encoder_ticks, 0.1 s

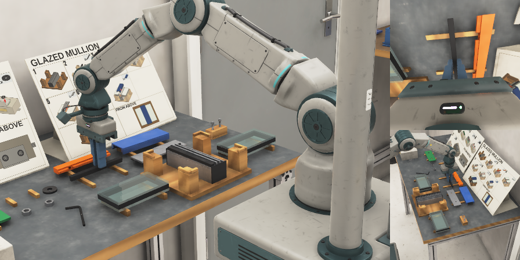R joints -2 60 16 69 -18 53 -70, 693 118 883, 0 0 -100, 100 2 0, 10. Torso joints 580. Base. Camera -608 947 1558, 70 -62 -36, -67 -74 -3
2028,2732,2235,2836,1840,2650,1251,10,580,0,0,2048

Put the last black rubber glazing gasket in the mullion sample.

2031,2719,2238,2840,1842,2659,1250,0,580,0,0,2048
